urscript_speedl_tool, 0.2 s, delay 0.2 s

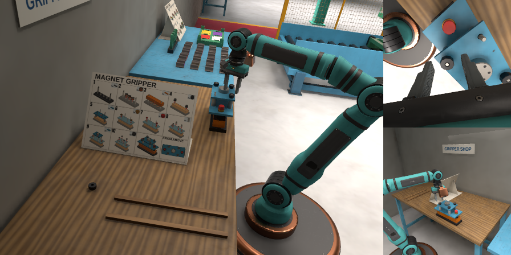R 239 548 1271, 1 100 1, -85 0 53, 45. Base. Camera 745, 6 52 85, 99 -11 0

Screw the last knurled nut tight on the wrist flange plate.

speedl(in_tool([0.211, 0.059, -0.111, -0.01, -0.02, -0.24]), a=5)
rq_move(150)
set_base([0.000, 0.000, 0.00])
